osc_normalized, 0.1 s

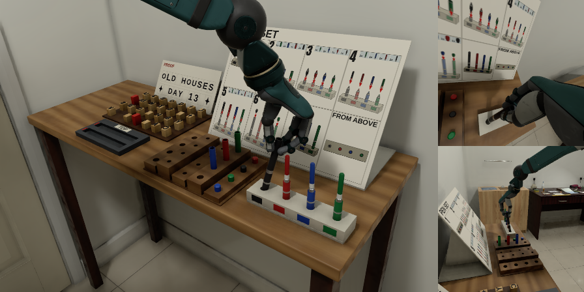R 679 -215 923, -18 16 -97, 86 -45 -24, 3, tips 16 35 125, 24 53 125, 7 53 124. Camera 322 -692 1257, 39 78 -48, 88 -48 -7

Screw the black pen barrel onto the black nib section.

[0.000, 0.001, 0.000, 0.000, 0.000, 0.000, 1.00, 0.000, 0.000, 0.000, 0.000, 0.000, 0.000, 0.000, 0.000, 0.000]
